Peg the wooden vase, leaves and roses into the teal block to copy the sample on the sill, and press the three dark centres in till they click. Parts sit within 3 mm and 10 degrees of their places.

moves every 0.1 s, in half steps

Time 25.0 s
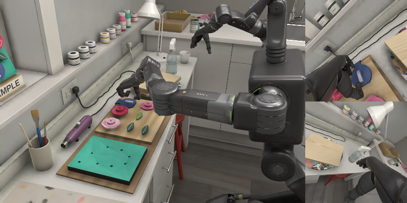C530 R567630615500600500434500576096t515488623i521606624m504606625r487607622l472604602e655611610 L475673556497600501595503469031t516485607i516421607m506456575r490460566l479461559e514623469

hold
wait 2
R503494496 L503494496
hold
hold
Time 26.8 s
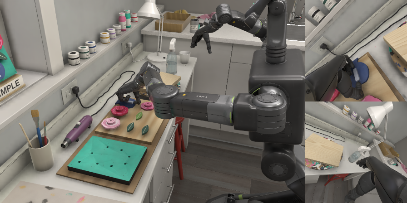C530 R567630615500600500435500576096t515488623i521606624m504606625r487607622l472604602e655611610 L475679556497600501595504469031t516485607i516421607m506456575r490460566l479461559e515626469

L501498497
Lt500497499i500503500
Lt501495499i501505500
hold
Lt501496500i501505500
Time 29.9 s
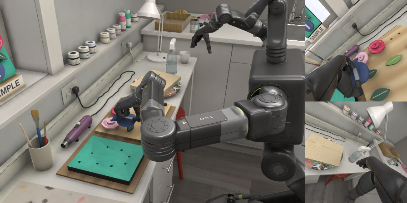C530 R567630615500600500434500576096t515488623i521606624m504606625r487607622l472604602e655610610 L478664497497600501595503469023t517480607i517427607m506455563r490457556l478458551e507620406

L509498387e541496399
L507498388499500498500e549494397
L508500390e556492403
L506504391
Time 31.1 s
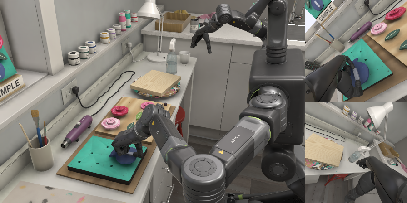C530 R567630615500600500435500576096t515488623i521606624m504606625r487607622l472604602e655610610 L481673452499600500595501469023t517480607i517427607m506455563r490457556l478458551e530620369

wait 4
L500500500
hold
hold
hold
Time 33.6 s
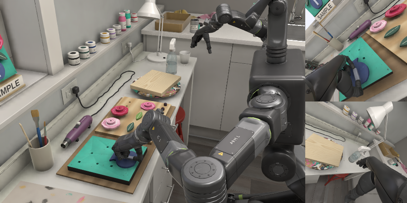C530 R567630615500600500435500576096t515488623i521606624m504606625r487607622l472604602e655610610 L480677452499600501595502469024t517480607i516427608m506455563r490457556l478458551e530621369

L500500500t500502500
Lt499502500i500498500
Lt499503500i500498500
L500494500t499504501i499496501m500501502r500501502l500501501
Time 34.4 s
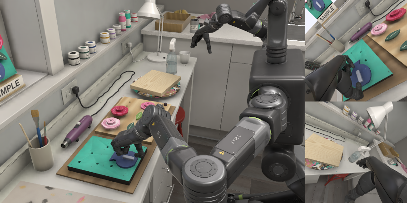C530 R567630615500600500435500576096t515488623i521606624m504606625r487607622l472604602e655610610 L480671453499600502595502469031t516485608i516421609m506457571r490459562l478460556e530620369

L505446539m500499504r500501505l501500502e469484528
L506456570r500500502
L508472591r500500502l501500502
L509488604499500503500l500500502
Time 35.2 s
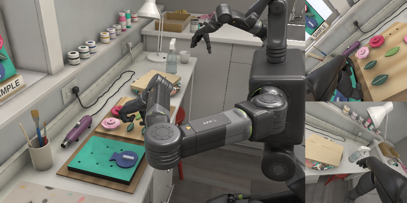C530 R567630615500600500435500576096t515488623i521606624m504606625r487607622l472604602e655610610 L484663492497600501595503469032t516485608i516421609m506456574r490460566l478461559e509620401

L511498608501500502500e470504609
L511496608e480502611
L512500605502500504500e487502608
L512510600e495506602
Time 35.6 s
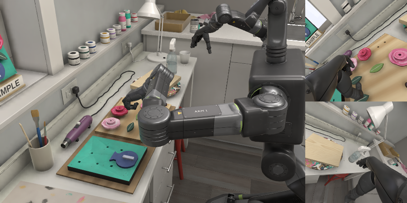C530 R567630615500600500435500576096t515488623i521606624m504606625r487607622l472604602e655610610 L486664515496600501595504469032t516485608i516421609m506456574r490460566l478461559e504620424

L511522590
L508536565
L504546538
L502540514
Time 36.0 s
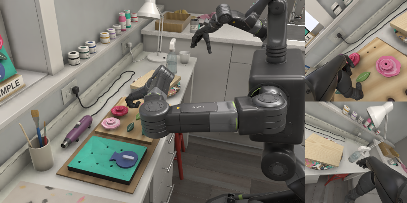C530 R567630615500600500435500576096t515488623i521606624m504606625r487607622l472604602e655610610 L487672528496600501595504469032t516485608i516421609m506456574r490460566l478461559e505624439

L503530501
L501514497
L501506497
hold
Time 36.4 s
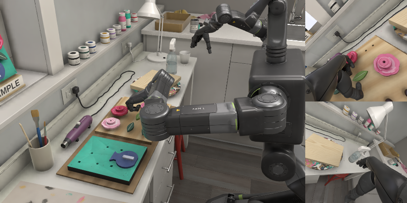C530 R567630615500600500434500576096t515488623i521606624m504606625r487607622l472604602e655610610 L487675528495600502595505469032t516485608i516421609m506456574r490460566l478461559e505627439

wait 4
L501496497
hold
hold
hold
L501508497t501495499i501505499
L501518497
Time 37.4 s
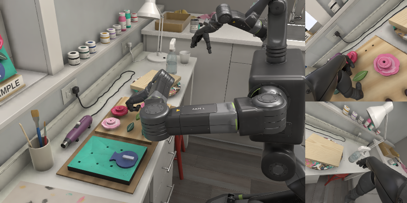C530 R567630615500600500435500576096t515488623i521606624m504606625r487607622l472604602e655610610 L487675528495600502595505469031t516485608i516421609m506456574r490460566l478461559e505627439

L501522497
L501520497t500497499i500504500
L501516497t500499499i500502499e502502504
L502510499t500496499i500504499m500500498r500500498l501500499
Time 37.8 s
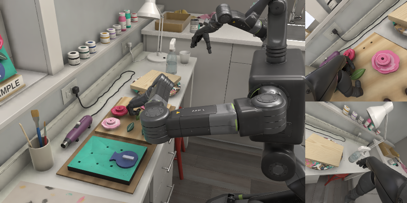C530 R567630615500600500434500576096t515488623i521606624m504606625r487607622l472604602e655610610 L487681527495600502595505469022t516479606i517428607m506456574r490460566l478461559e506630439

Lt500498500i500501500m500500501r499500500l501500500
Lt500499500i500503500m501500500r500500499
Lt501496499i501506499m500500498r500500498l500500498
Lt501500500i500499500m500500501r500500501l500500501
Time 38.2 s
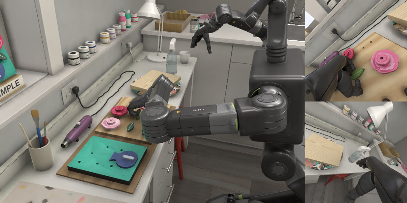C530 R567630615500600500435500576096t515488623i521606624m504606625r487607622l472604602e655610610 L488681528495600502595505469019t516477606i517430607m507456574r490460565l479461559e506629439

Lt501499501i500501501m500500501l500500501
Lt500497501i500504501
L501498497t500496500i500504500
Lt501495500i501505500
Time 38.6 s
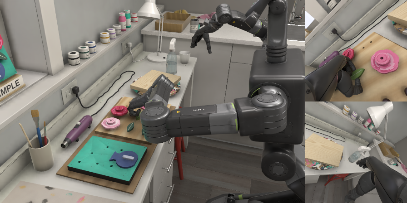C530 R567630615500600500435500576096t515488623i521606624m504606625r487607622l472604602e655610610 L488681528495600502595505469014t517475607i517434608m507456574r490460566l479461560e506629439

Lt500496500i500499500
Lt500500499i500502499r500500499
Lt500497498i501506497m500500497r500500497l500500498
Lt501494497i502509496
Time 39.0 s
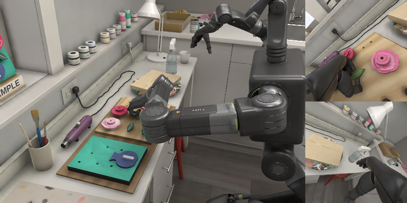C530 R567630615500600500435500576096t515488623i521606624m504606625r487607622l472604602e655610610 L487681528495600502595505469012t517473606i518436607m507456573r490460564l479461559e506629439

Lm500500497r500500497l501500497
Lt501492497i501509497m500500497r500500497
Lm500500497r500500497l501499498
Lm500500497r500500497l500500498
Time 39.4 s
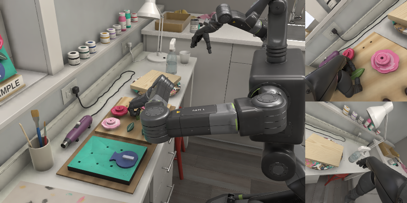C530 R567630615500600500434500576096t515488623i521606624m504606625r487607622l472604602e655610610 L488681528495600502595505469011t518472606i518436608m507456569r490460562l479460556e506629439

Lm500500497r500500497l500500498
L499492498
L499482498m500500497r500499497l500499498
L498464496
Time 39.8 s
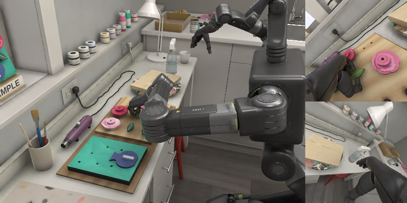C530 R567630615500600500435500576096t515488623i521606624m504606625r487607622l472604602e655610610 L487679528495600502595505469011t518472606i518436608m507456565r490460558l478460553e506629439

L497446493
L486440476500506500500m500499498r500499499l500499498
L474444455500512500500
L457460432500518500500e493474419
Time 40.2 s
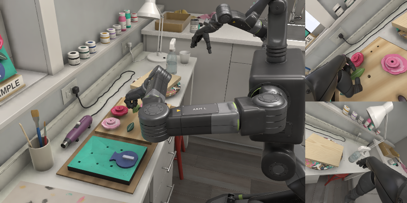C530 R567630615500600500435500576096t515488623i521606624m504606625r487607622l472604602e655610610 L483668521495600502593505463011t518472607i518436608m507455563r490459557l478458551e504624433

L445478416500522500500r499499499e500480401
L440492406500526500500e508490395
L441494408500526500500e516494397
L440498406500528500500e522496406
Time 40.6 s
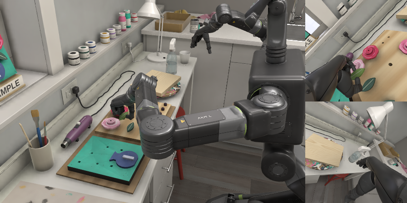C530 R567630615500600500434500576096t515488623i521606624m504606625r487607622l472604602e655611610 L471666503496600502584505447011t518472607i518436608m507455563r489458556l478458551e505621412

L439498407500528500500
L439498407499530498500
L438498406499530498500
L438498406500528500500
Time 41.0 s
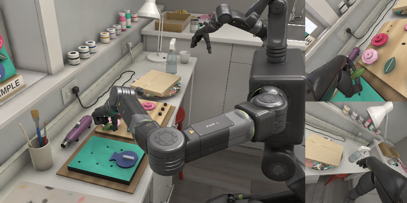C530 R567630615500600500435500576096t515488623i521606624m504606625r487607622l472604602e655610610 L457666483497600503571504430011t518472607i518436608m507455563r489458556l478458551e511620396

L440500405500528500500
L440498406500528500500
L441498408500528500500
L441502408500526500500e504502494
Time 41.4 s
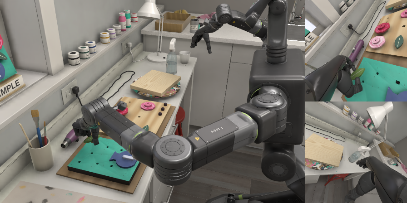C530 R567630615500600500435500576096t515488623i521606624m504606625r487607622l472604602e655610610 L445667464498600503556504417011t518472607i518436608m507455563r489458556l478458551e514621389

L444508414500524500500
L458520434499518503500
L472534454499514503500
L486534476498508501500
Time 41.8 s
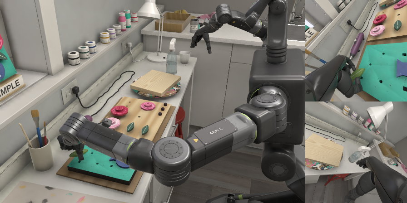C530 R567630615500600500435500576096t515488623i521606624m504606625r487607622l472604602e655610610 L436672451498600504545504411011t518472607i518436608m507455563r489458556l478458551e514624391

L496524491
L502512499
L502504499
hold
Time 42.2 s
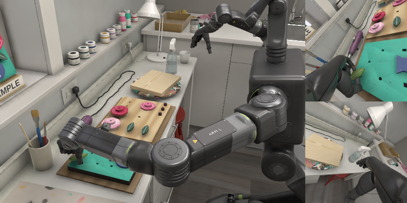C530 R567630615500600500435500576096t515488623i521606624m504606625r487607622l472604602e656610610 L436675451498600503545503411011t518472607i518436608m507455563r489458556l478458551e514625391

Lt499493497r500499500
hold
hold
hold
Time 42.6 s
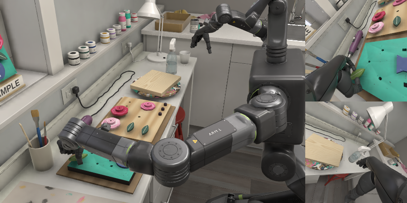C530 R567630615500600500435500576096t515488623i521606624m504606625r487607622l472604602e656610610 L436675451498600503545503411011t517472607i517436608m507455563r490457556l478458551e514625391

hold
L503498501
hold
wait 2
L502500499502500499500
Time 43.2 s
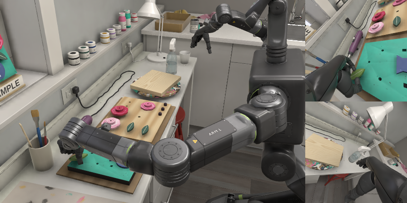C530 R567630615500600500435500576096t515488623i521606624m504606625r487607622l472604602e655610610 L436675451498600503545503411011t517472607i517436608m507455563r490457556l478458551e514625391

L502502499503498496500
L502504499503498496500
L500504500
L500504500
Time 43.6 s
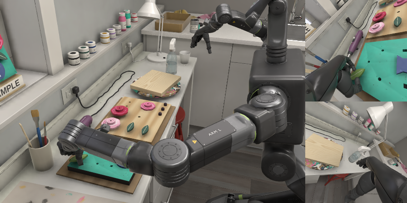C530 R567630615500600500435500576096t515488623i521606624m504606625r487607622l472604602e655610610 L436676451500600504546504411011t517472607i517436608m507455563r490457556l478458551e514626392

L502502499
L501502497
L501502497
L502504499
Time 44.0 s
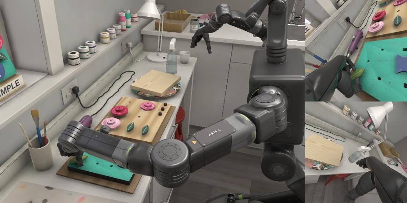C530 R567630615500600500435500576096t515488623i521606624m504606625r487607622l472604602e655610610 L436677451500600504546504411011t517472607i517436608m507455563r490457556l478458551e514627392

L502506499
L502508499
hold
hold
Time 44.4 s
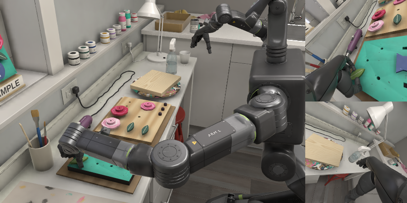C530 R567630615500600500435500576096t515488623i521606624m504606625r487607622l472604602e655610610 L436679451500600504546504411011t517472607i517436608m507455563r490457556l478458551e514627392

hold
L502500499t500495498i501507497
L502502499t500498499i500502499
Lt500501500i500499500
Lt500502500i500499500
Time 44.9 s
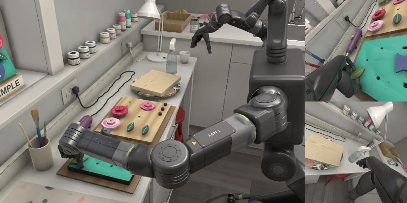C530 R567630615500600500435500576096t515488623i521606624m504606625r487607622l472604602e656610610 L436679451500600504546504411013t517473607i517434608m507455563r490457556l478458551e514628392

Lt500503500i500498500
Lt500503500i500498499
L501494497t499506500i499494500m500501502r500501502l500501501
L502486499t498510501i499489500m500501506r500503503l500501504
L500470500i499490500m500502507r500502506l501503504
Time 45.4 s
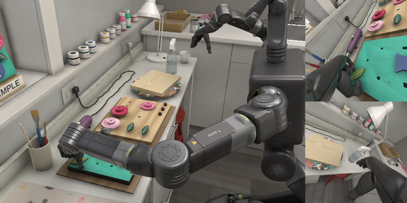C530 R567630615500600500435500576096t515488623i521606624m504606625r487607622l472604602e655610610 L436678451500600504546504411023t516480607i517428608m507456565r490459558l478459552e514627392

L504456503t499505500m500500506r500500504l501501505
L511442515500496500500m500500505r500500503e498470492
L522436532499494498500t501500500r500500502l500500503
L537446555499490498500t501500500m500500503r500500502
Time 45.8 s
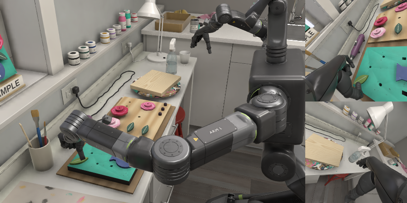C530 R567630615500600500435500576096t515488623i521606624m504606625r487607622l472604602e655610610 L438667455500600504548504412031t515485607i516421608m507457573r490459563l478461557e514622391

L551468575499486498500r500500502
L559484592500484500500r500500502l501500501
L561494597500482500500r500500502l501500501e490488516
L562498594500480500500e485486525
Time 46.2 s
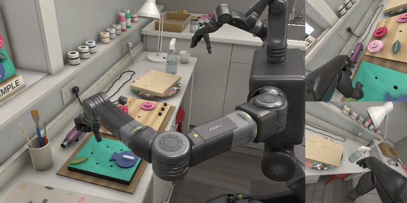C530 R567630615500600500435500576096t515488623i521606624m504606625r487607622l472604602e655610610 L449663473500600503558503418031t516485607i516421608m507457574r490459565l479461559e513619392

L562496594499480498500e481488535
L562496594499480498500e478490548
L562498594500480500500
L563498596500478500500
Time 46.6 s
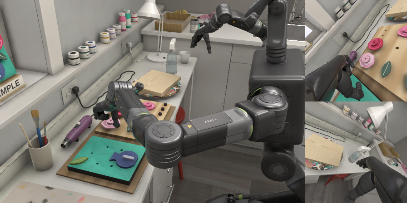C530 R567630615500600500435500576096t515488623i521606624m504606625r487607622l472604602e655610610 L460663490500600502568501426031t516485607i516421608m507457574r490459566l479461559e509617401

L561498597499478498500
L560498594497478499500
L562498594498480501500e482492593
L561498593500480500500e488490596
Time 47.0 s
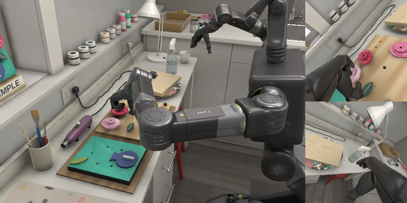C530 R567630615500600500435500576096t515488623i521606624m504606625r487607622l472604602e655610610 L475663513500600501579500439031t516485607i516421608m507457574r490459566l479461559e504617418

L561496593499480498500e495492606
L560498594499480498500e503496614
L561500593498482501500e510498610
L561504591498482501500e518500613
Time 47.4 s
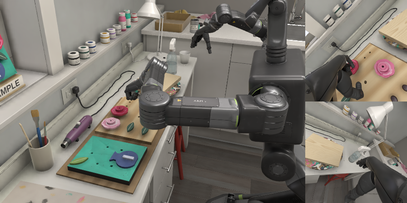C530 R567630615500600500435500576096t515488623i521606624m504606625r487607622l472604602e655610610 L487664534501600500587500451031t516485607i516421608m507457574r490459566l479461559e504615441

L557510588500484500500e526504607
L545524567500488500500e526512583
L529536544500492500500
L516538519
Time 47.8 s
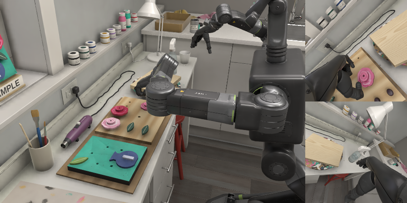C530 R567630615500600500435500576096t515488623i521606624m504606625r487607622l472604602e655610610 L497669549501600499591499460031t516485607i516421608m507457574r490459566l479461559e509618459

L504526505
L502514499
L501504497
L501500497
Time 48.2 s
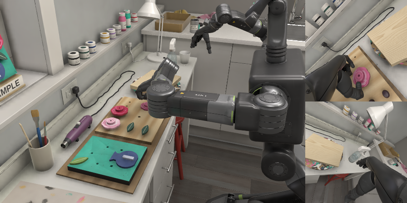C530 R567630615500600500434500576096t515488623i521606624m504606625r487607622l472604602e655610610 L498673550501600500592499460031t516485607i516421608m507457574r490459566l479461559e510620460

L501498497500498500500
hold
hold
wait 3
L500498496
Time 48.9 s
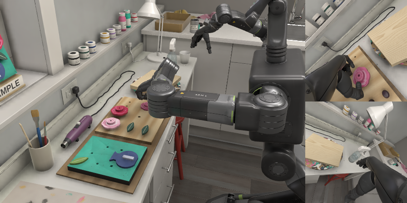C530 R567630615500600500435500576096t515488623i521606624m504606625r487607622l472604602e655610610 L498673550501600499592499461031t516485607i516421608m507457574r490459566l479461559e510620460

hold
hold
hold
L501508497
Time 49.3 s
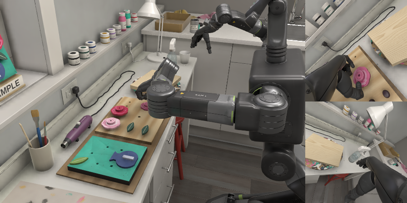C530 R567630615500600500435500576096t515488623i521606624m504606625r487607622l472604602e655610610 L497673549501600500592499461031t516485607i516421608m507457574r490459566l479461559e510620460

L501520497
L501524497
L501520497
L501514497
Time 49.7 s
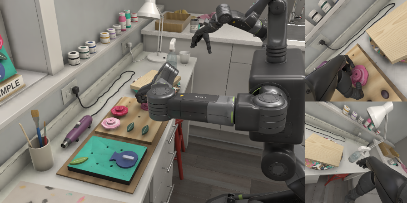C530 R567630615500600500435500576096t515488623i521606624m504606625r487607622l472604602e655610610 L497678549501600499592499461031t516485607i516421608m507457574r490459566l479461559e510623460

L502508499
L502504499
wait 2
Lt500498499i500503500
Lt500496499i500505500
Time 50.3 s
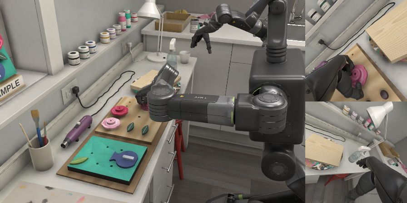C530 R567630615500600500435500576096t515488623i521606624m504606625r487607622l472604602e655610610 L497679549501600500592499461030t516484607i516422608m507457574r490459566l479461559e510624460

Lt500496499
Lt501495500i501505500
Li501505500
Li501505500
